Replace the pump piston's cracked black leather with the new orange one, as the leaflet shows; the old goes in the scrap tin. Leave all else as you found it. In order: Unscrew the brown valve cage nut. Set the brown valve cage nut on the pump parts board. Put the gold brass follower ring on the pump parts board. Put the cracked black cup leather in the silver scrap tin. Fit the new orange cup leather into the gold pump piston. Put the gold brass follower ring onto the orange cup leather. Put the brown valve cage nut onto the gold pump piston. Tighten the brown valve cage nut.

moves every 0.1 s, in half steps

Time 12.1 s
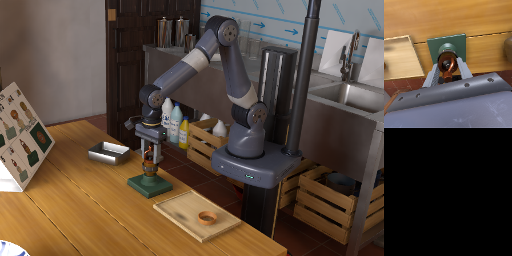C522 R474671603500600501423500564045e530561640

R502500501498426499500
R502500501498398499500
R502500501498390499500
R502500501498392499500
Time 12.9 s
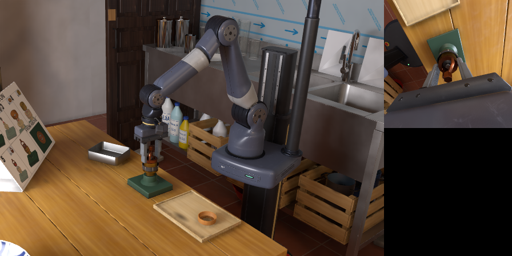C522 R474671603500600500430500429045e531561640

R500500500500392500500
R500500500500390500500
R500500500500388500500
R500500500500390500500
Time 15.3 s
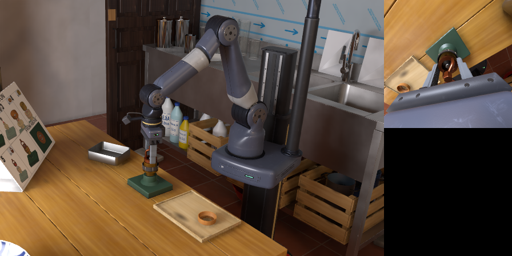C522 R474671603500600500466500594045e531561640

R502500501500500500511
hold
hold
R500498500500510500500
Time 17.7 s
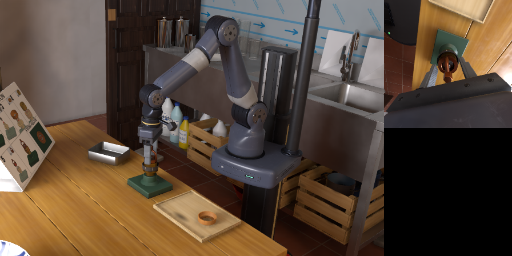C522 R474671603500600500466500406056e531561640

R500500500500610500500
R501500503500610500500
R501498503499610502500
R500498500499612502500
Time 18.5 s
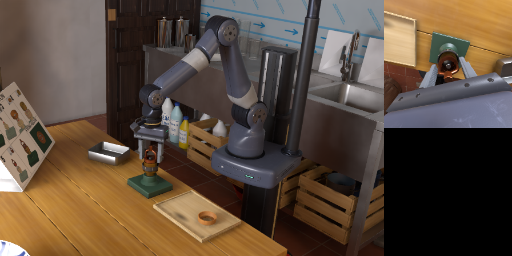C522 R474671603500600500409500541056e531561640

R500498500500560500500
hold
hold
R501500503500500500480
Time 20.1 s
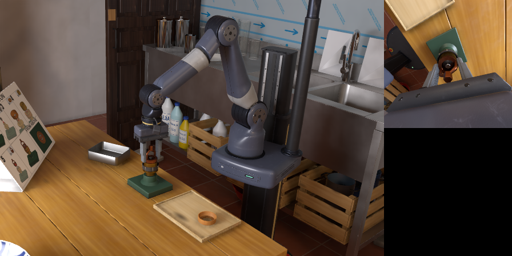C522 R474671603500600500422500437045e531561640

R500498500498390499500
R500498500498390499500
R502498501498390499500
R502498501498388499500
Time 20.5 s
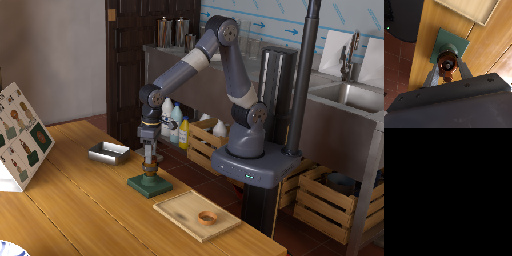C522 R474671603500600500493500400045e531561640

R502498501498388499500
R502498501498390499500
R502498501498390499500
R502498501498390499500
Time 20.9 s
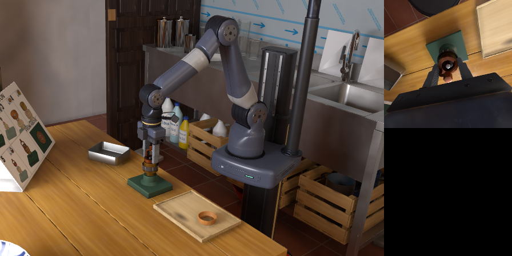C522 R474670603500600500568500427045e531561640

R502498501498388499500
R502498501498390499500
R502498501498390499500
R502498501498390499500
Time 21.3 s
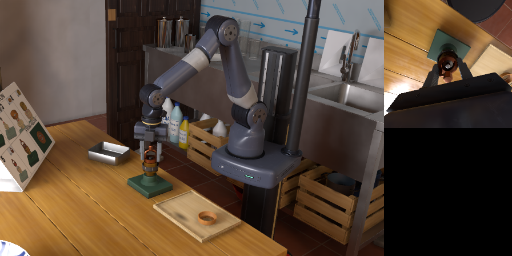C522 R474670603500600500600500501045e531561640

R502498501500390500500
R502498501500390500500
R500498500501390498500
R500498500500390500500
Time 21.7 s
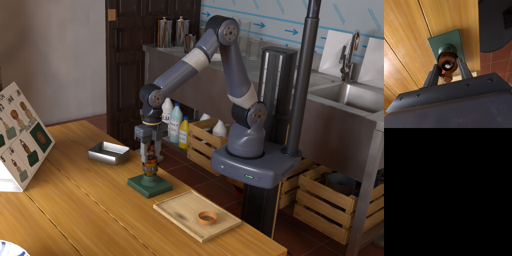C522 R474670603500600500567500574045e531561640

R500498500500390500500
R500498500500390500500
R500498500500390500500
R500498500500400500500
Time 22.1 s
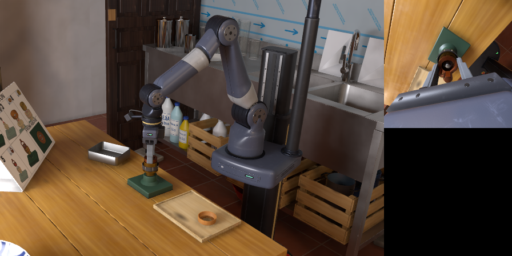C522 R474670603500600500492500600045e531561640

R500498500500438500500
hold
hold
R500498500500500500515
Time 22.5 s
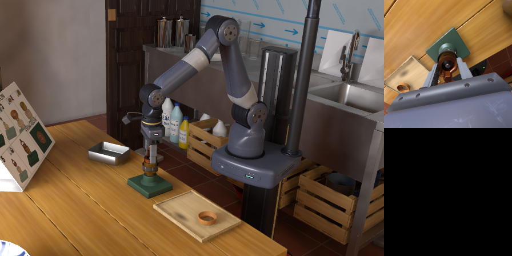C522 R474670603500600500465500594045e531561640

R500498500500500500511
hold
hold
hold
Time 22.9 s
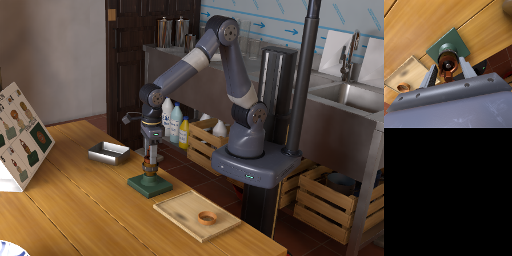C522 R474670603500600500465500594056e531561640

R502500501500528500500
R502500501500570500500
R502500501500598500500
R501498503500604500500
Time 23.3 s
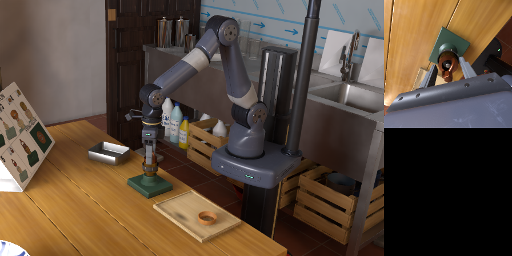C522 R474670603500600500518500598056e531561640

R499498502500604500500
R499500502500606500500
R502500501500604500500
R502498501500604500500
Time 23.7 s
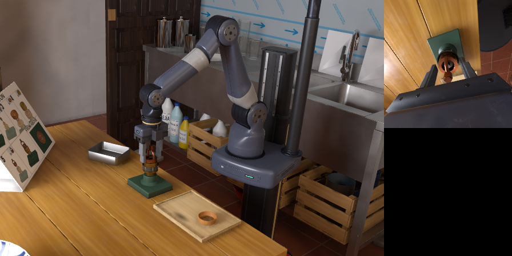C522 R474670603500600500582500557056e531561640

R500498500500604500500
R500500500501606498500
R502500501501604498500
R501498503500604500500
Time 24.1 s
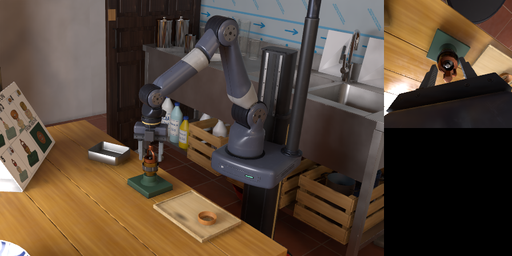C522 R474670603500600500599500483056e531561640

R501498503500606500500
R500500500500606500500
R500500500500604500500
R500498500500606500500
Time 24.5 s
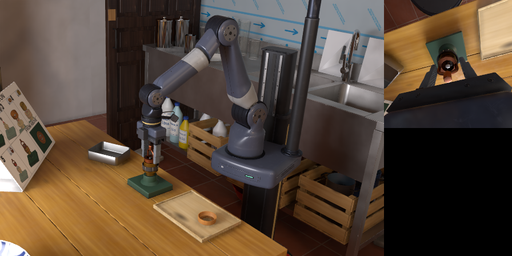C522 R474670603500600500557500418056e531561640

R502498501500606500500
R502500501500604500500
R499500502500604500500
R499500502500606500500
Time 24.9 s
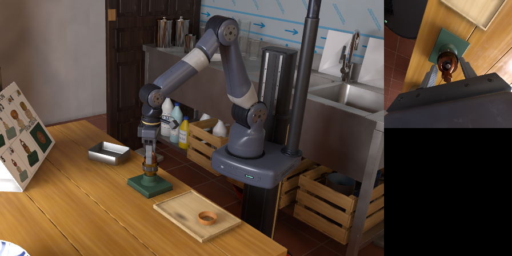C522 R474670603500600500482500402056e531561640

R500498500500604500500
R502498501500604500500
R502498501500606500500
R501500503500606500500
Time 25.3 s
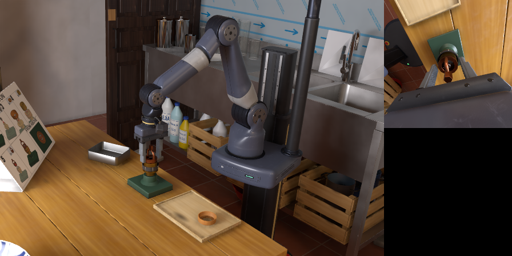C522 R474670603500600500424500435056e531561640

R500500500500576500500
R500500500500534500500
R500498500500508500500
R501498503500500500480
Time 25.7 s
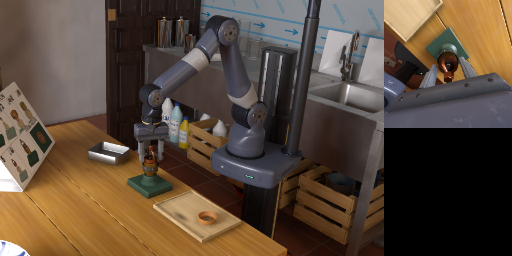C522 R474670603500600500406500465056e531561640

hold
hold
hold
hold
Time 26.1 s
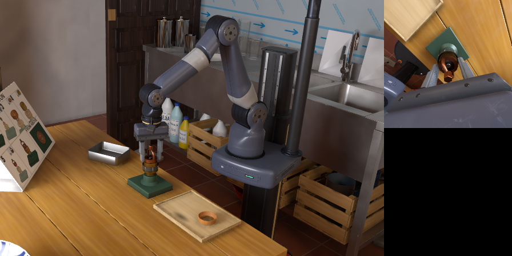C522 R474670603500600500406500465046e531561640

hold
hold
R500500500500474500500
R500500500500434500500
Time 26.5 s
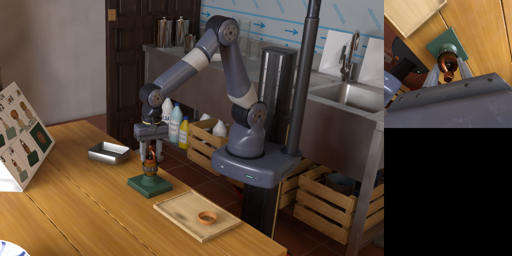C522 R474670603500600500412500452045e531561640

R500500500500408500500
R500500500500398500500
R500500500500400500500
R500500500500398500500
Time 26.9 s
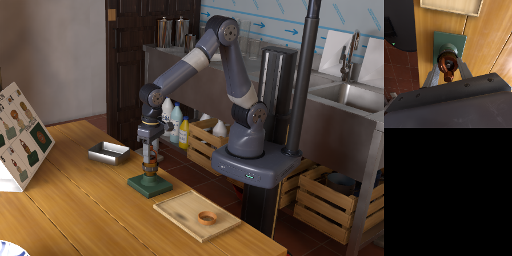C522 R474670603500600500459500409045e531561640

R500500500500398500500
R500500500500398500500
R500500500498398499500
R500500500498400499500
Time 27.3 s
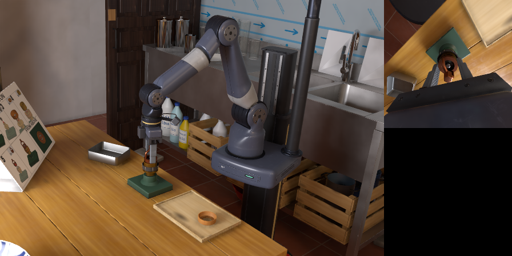C522 R474670603500600500542500409045e531561640

R500500500498398499500
R500500500498398499500
R500500500498400499500
R500500500498400499500
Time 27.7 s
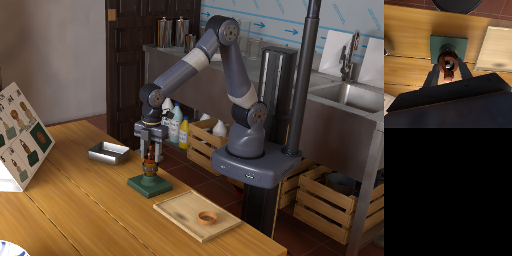C522 R474670603500600500589500454045e531561640

R500498500498398499500
R500498500498398499500
R500498500498398499500
R500496500498400499500
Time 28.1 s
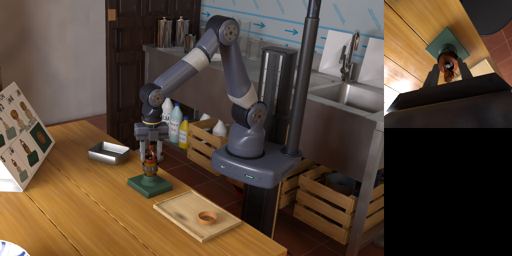C522 R474670603500600500593500537045e531561640

R502496501500400500500
R502494501500398500500
R502494501500424500500
R500492500500466500500
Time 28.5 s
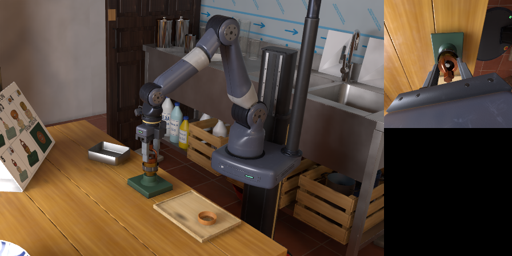C522 R474669603500600500555500584045e531561641

R500492500500492500500
hold
hold
R501496503
R501480503
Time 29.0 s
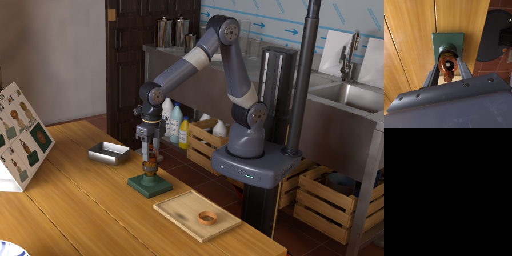C522 R474668603500600500554500584045e532561641

R503464499500504500500
R509460487500516500500
R519470471500528500500
R533492447500534500500
